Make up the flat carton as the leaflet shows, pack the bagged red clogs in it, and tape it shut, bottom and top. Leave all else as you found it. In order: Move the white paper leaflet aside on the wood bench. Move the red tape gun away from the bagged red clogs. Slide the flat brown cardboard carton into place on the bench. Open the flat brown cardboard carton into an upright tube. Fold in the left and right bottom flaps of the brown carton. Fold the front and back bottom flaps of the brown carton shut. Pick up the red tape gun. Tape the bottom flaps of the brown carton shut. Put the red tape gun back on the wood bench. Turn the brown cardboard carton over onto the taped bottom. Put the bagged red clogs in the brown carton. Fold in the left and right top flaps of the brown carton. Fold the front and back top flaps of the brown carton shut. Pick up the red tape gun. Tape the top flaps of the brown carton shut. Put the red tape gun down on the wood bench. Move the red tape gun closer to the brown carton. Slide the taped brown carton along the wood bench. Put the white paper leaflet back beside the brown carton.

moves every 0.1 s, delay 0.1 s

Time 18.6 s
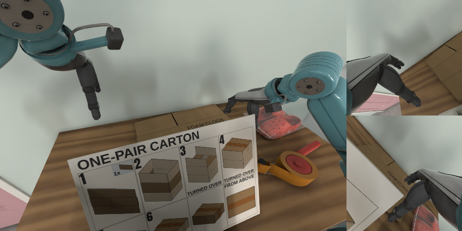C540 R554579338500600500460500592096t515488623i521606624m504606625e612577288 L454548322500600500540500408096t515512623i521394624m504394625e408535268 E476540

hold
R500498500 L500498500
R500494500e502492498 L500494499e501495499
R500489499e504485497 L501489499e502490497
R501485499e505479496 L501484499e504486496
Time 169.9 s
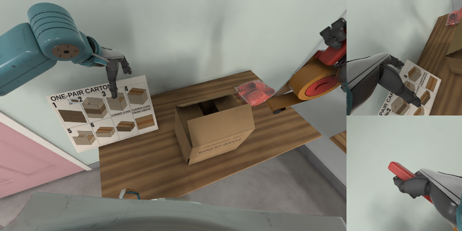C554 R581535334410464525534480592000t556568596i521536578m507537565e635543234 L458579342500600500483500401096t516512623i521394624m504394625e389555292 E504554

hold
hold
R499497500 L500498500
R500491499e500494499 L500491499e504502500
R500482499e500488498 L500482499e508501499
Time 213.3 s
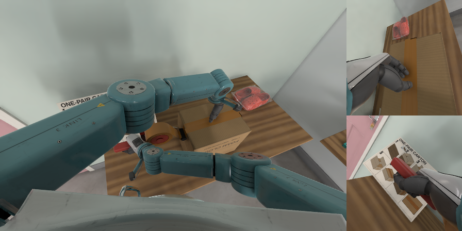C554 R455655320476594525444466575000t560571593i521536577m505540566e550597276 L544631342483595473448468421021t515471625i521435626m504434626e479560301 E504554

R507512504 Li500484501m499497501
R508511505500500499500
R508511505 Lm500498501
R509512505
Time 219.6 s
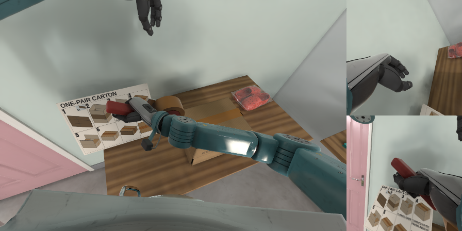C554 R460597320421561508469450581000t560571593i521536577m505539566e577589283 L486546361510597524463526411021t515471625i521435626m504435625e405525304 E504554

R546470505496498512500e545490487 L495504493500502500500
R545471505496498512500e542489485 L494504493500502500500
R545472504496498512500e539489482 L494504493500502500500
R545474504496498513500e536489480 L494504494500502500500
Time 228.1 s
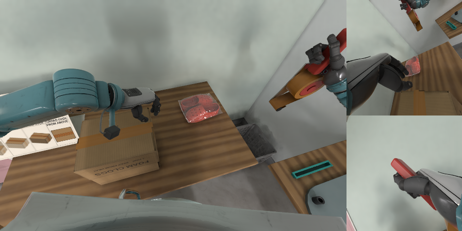C554 R599559352402481507514462591000t559571593i521536577m505538565e622568260 L481593318510599510428514432021t515471625i521435626m504435625e388566286 E504554

R492509531506523483500
R493514529504522481500
R493517526502521480500
R494521524500520478500
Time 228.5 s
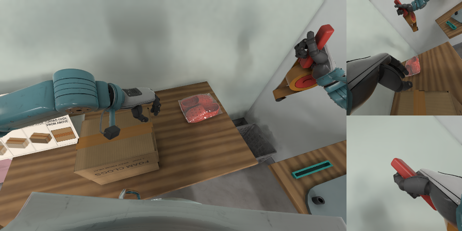C554 R596565365407503537530449580000t559571593i521536577m505538565e621569260 L481593318510599510428514432021t515471625i521435626m504435625e388566286 E504554

R494525521498519476500
R494527518497516475500
R495530514495514474500
R495533511493512473500
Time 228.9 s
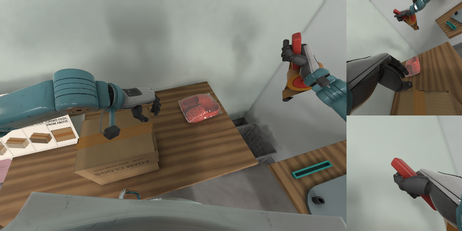C554 R594577375425531558532441574000t560571593i521536577m505538565e620572259 L481593318510599510428514432021t515471625i521435626m504435625e388566286 E504554

R494535507492510473500
R494535502491507473500
R495535498490505472500
R495536493488503472500
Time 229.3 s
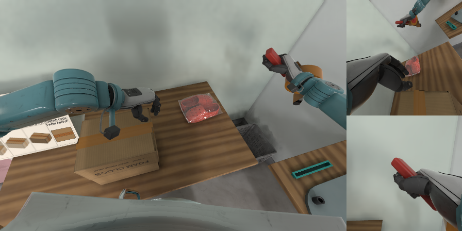C554 R592593378450562561519439577000t560571593i521536577m505538566e621569260 L481593318510599510428514432021t515471625i521435626m504435625e388566286 E504554

R495538488487501473500
R496538484486498473500
R496537482486496474500
R498535479485495474500
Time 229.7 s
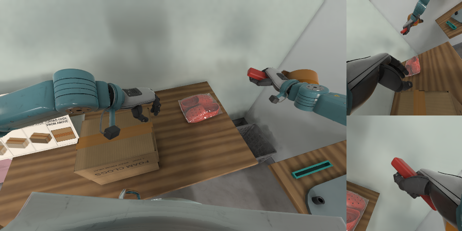C554 R591610372478585548498450587000t560571593i521536577m505538566e624557264 L481593318510599510428514432021t515471625i521435626m504435625e388566286 E504554

R496535476484493475500
R496532474484491476500
R496531473484490477500
R496528471483488477500
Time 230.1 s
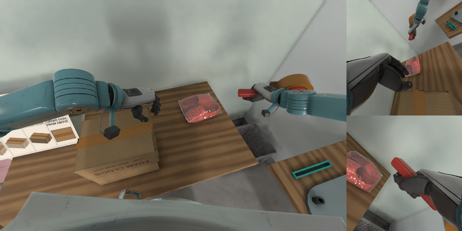C554 R591625361505596528475474593000t560571593i521536577m505538566e622545272 L481593318510599510428514432021t515471625i521435626m504435625e388566286 E504554

R496526470483487479500e482477523
R498523469483486480500e484483518
R498522466483485481500e485488516
R498518466483483482500e488491512
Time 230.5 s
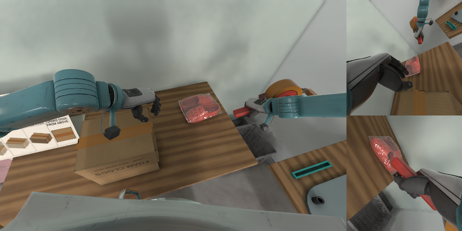C554 R591637348530595509454506588000t560571593i521536577m505538566e616537280 L481593318510599510428514432021t515471625i521435626m504435625e389567286 E504554

R497517465483483484500e491497509
R497515466483482485500e493501507
R498515466483482486500e494504506
R498512467483481488500e494504506
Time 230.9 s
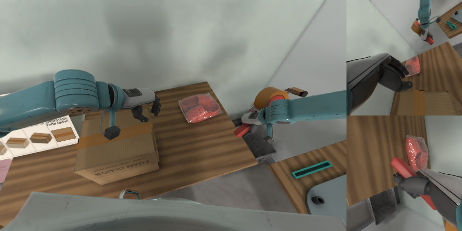C554 R591644332550587497438538569000t560571593i521536577m505538566e613536284 L481593318510599510428514432021t515471625i521435626m504435625e388566286 E504554

R498511467483480489500e494505506
R499509468483480490500e494505505
R499506469483480490500e496508503
R500504470483480492500e501510499
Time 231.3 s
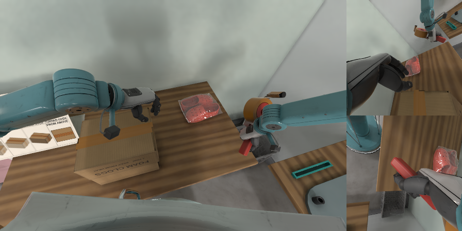C554 R592649318565576492431562536000t559571593i521536577m505538566e610538286 L481593318511599510428514432021t515471625i521435626m504435625e388567286 E504554

R501505469483480493500e502513498
R501503471483480494500e502514497
R501501474484481495500e503512496
R500500483490488498500
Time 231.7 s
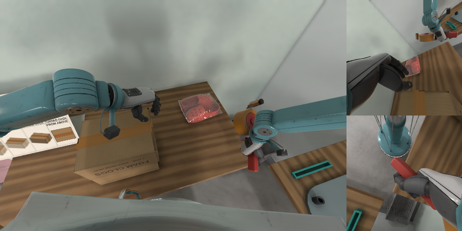C554 R592650305574567494433574497000t559571593i521536577m505538566e610543286 L481593318510599510428514432021t515471625i521435626m504435625e388566286 E504554

hold
hold
hold
R500499500502500501500
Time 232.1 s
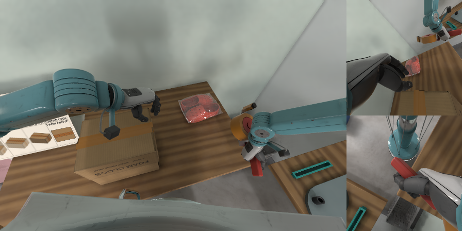C554 R592650302576565495435575487000t559571593i521536577m505538566e610545286 L481593318510599510428514432021t515471625i521435626m504435625e388566286 E504554

hold
R500499494498496501500e504502496
R501499483491487500500e504509495
R502500476485481499500e503516494
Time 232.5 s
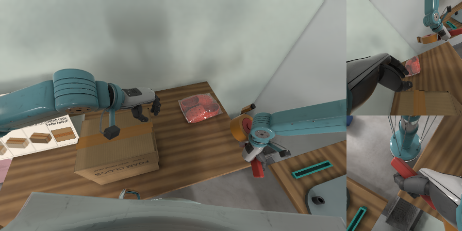C554 R593650300576565497436574481000t559571593i521536577m505538566e610546285 L481593318511599510428514432021t515471625i521435626m504435625e389566286 E504554

R503502475483480498500e501519495
R504507482488485493500e494524499
R505517492498493483500e483532505
R505523500506498477500e474541506
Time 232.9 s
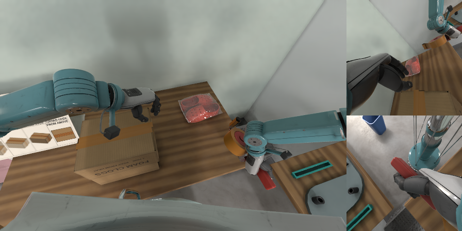C554 R595652292582557503451572451000t559571593i521536577m505538566e610554284 L481593318510599510428514432021t515471625i521435626m504435625e388566286 E504554

R504525502508500477500e472544502
R502525501508500482500e475539498
R501525500506500488500
R500523500504500494500
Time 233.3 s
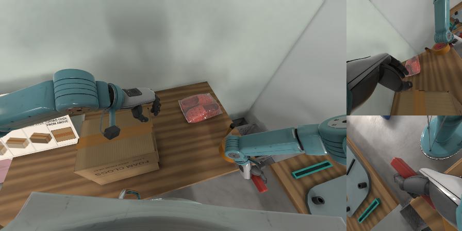C554 R597662292596528507477587457000t559571593i521536577m505538566e598571285 L481593318510599510428514432021t515471625i521435626m504435625e388566286 E504554

R499520501e491519492
R499517500e497515490
R500513500e498509494
R500507500e500504498
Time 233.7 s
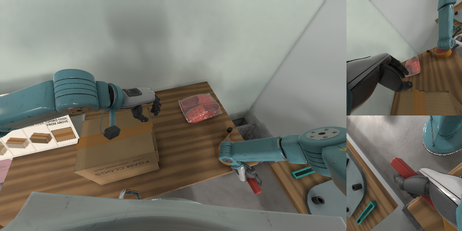C554 R597670292597524507481589459000t559571593i521536577m505538566e591581283 L481593318510599510428514432021t515471625i521435626m504435625e388566286 E504554

R500503500
hold
hold
R500499500500499502500
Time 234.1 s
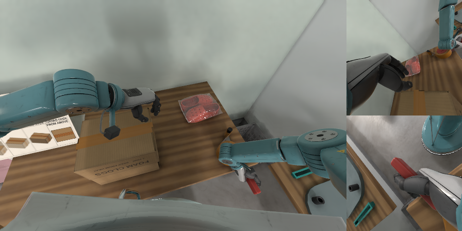C554 R597671292597524507480589460000t559571593i521536577m505538565e591582282 L481593318510599510428514432021t515471625i521435626m504435625e388566286 E504554

hold
hold
Rt512480511i500499506m500500508
Rt516471512i501503509m501501510
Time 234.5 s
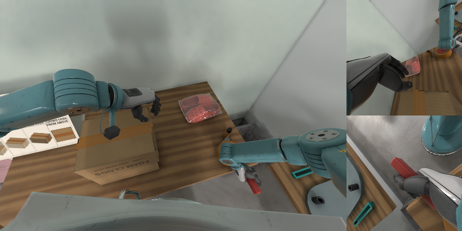C554 R597671292596525508480589459000t559571593i521536577m505538566e592581282 L481593318510599510428514432021t515471625i521435626m504435625e388566286 E504554

Rt514473509i501505511m500501510
Rt510469505i501507511m500503511
R500500500t508463504i500508511m499504511
R500501500499501500500t506463501i499509510m500504511
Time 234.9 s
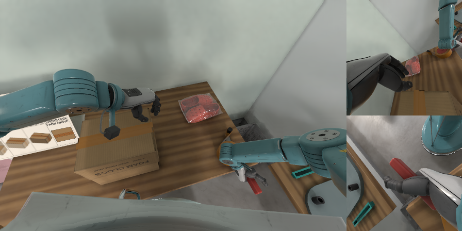C554 R597671293596526508480589460000t576536606i522541591m505540579e592581282 L481593318510599510428514432021t515471625i521435626m504435625e389566286 E504554

Rt504462496i499510509m500506511
Rt499462492i500511509m500507511
Rt496469493i500511508m500508510
Rt495479495i502512508m500509510
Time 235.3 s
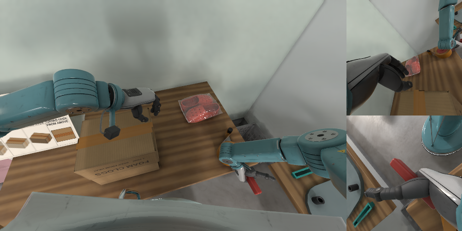C554 R597672293597525507480589459046t581489603i521554603m505547593e591582282 L481593318510599510428514432021t515471625i521435626m504435625e389566286 E504554

Ri504513507m500510510
Rt498496499i502514506m500511509
Rt498498500i499515504m499512508
Ri498515504m500513508
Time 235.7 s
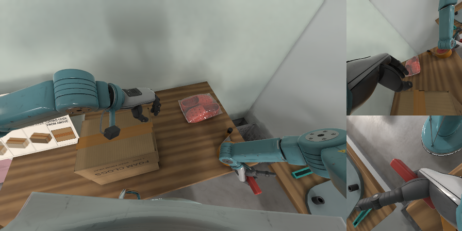C554 R597672293596526507479589459075t577475599i524569612m505559605e591581282 L481593318511599510428514432021t515471625i521435626m504435625e389566286 E504554

Ri499516503m500513507
Rt499500501i500516502m500514506
Ri500515501m500515505
Ri500511501m500516504
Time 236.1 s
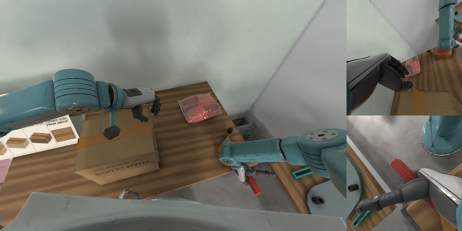C554 R597672293596526507479589459093t575474600i522589615m505575614e591581282 L481593318510599510428514432021t515471625i521435626m504435625e389566286 E504554

Rt499499500i500508501m500516503
Ri500506501m500517502
Ri500506501m500517500
R498500499i500506501m500514500
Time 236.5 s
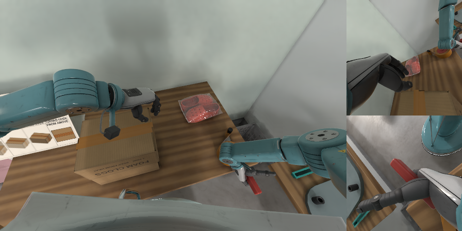C554 R597672293596526507479589459096t574474601i522600617m505596618e591581282 L481593318510599510428514432021t515471625i521435626m504435625e389566286 E504554

R491500495i501506500m500511500
R482500492i501506500m500508501
R478500490i501506500m500506501
R478499489i500505500m500506501
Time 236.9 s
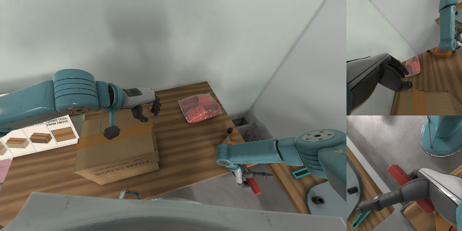C554 R592672290596526507479589459096t574474601i523608617m505610618e590582282 L481593318510599510428514432021t515471625i521435626m504435625e388566286 E504554

R480496489i500505500m499506501
R482491490i500505499m499506500
R490476492i500505499m500506500
R499460494i500506499m500506500
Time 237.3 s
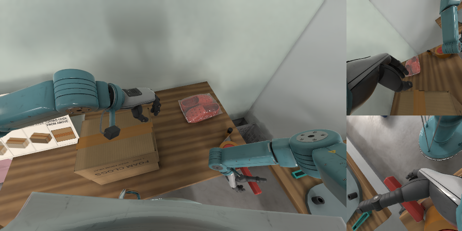C554 R584668286596526507479589459096t574474601i523614617m504617619e587584283 L481593318510599510428514432021t515471625i521435626m504435625e389566286 E504554

R503452495i500505499m500505500e523472507
R503454495500500499500i500505499m500506500
R502470497i501506497m500506499
Ri501506497m500506499
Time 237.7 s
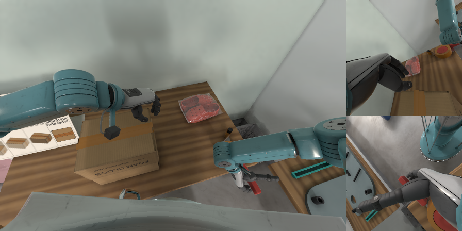C554 R584650284596526508479589459096t574474601i523621615m504625619e596574285 L481593318511599510428514432021t515471625i521435626m504435625e388566286 E504554

Ri501506497m500506499
Ri500505498m500506499
Ri500504498m500506498
Rm500504498
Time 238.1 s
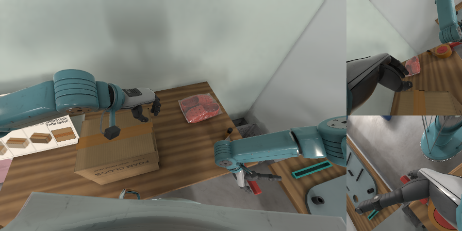C554 R585649284596525507480589459096t574473601i524629611m504633618e597572285 L481593318510599510428514432021t515471625i521435626m504435625e388566286 E504554

R493501497500504505500
R481503493501511513500
R472504492502516518500
R470503493503518519500
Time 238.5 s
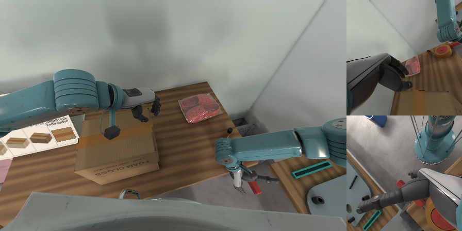C554 R579650281593537498465586463096t574474601i524630610m504636616e599572284 L481593318511599510428514432021t515471625i521435626m504435625e389566286 E504554

R472501496503519519500
R475498499504519518500
R478495503505520517500
R482492507505520517500
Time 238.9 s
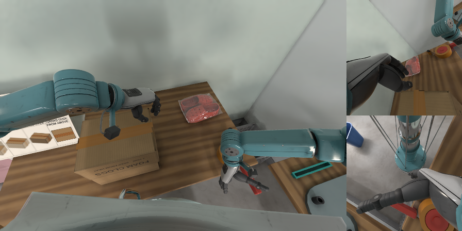C554 R567651279576561477435574481096t574474601i524630610m504636616e605571280 L481593318511599510428514432021t515471625i521435626m504435625e388566286 E504554

R486490511506520516500
R489488515507521515500
R494486519508521515500
R499484523509521514500
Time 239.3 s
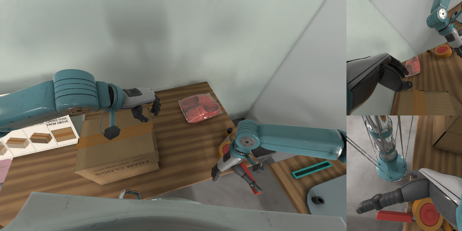C554 R560647284551578464419557510096t574474601i524630610m504636616e613568273 L481593318511599510428514432021t515471625i521435626m504435625e388566286 E504554

R505481526510521512500
R512478529511521511500
R518474532513521511500
R524471534514521510500
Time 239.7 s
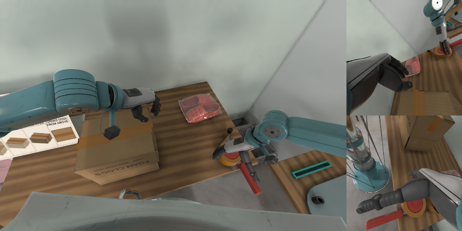C554 R562639296524591466418538544096t574474601i524630610m504636616e623562264 L481593318511599510428514432021t515471625i521435626m504435625e389566286 E504554

R528467533515520508500
R532462532516519507500
R534458530518517506500
R534455529518515505500
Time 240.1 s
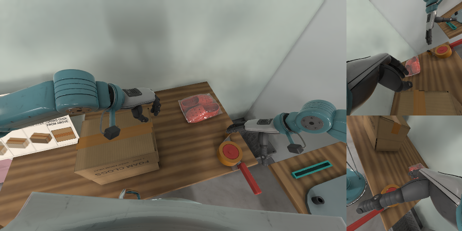C554 R574624311505599484432515572096t574474601i524630610m504636616e631553251 L481593318511599510428514432021t515471625i521435626m504435625e388566286 E504554

R526464521514511503500
R512482510507505501500
R503496503
hold
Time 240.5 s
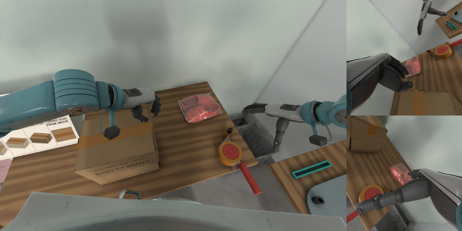C554 R582612319500600500442500581096t574474601i524630610m504636616e634546241 L481593318511599510428514432021t515471625i521435626m504435625e388566286 E504554

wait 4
R500501500
hold
hold
hold
B499503504
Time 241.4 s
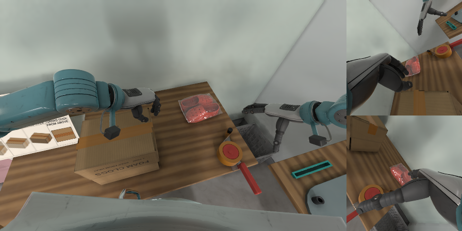C554 R582612319500600500442500581096t574474601i524630610m504636616e634546241 L481593318511599510428514432021t515471625i521435626m504435625e389566286 E504554

B498511516
B495522533
B493531549
B491538560
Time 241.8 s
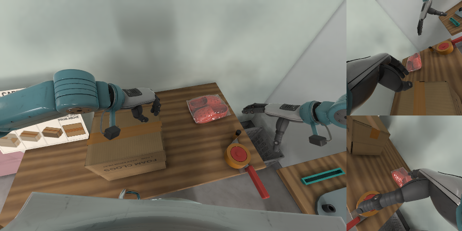C554 R582612319500600500442500581096t574474601i524630610m504636616e635546238 L481593318510599510428514432021t515471625i521435626m504435625e391566288 E504554

B489542564
R500500499 B489541563
B491537558
B493530547
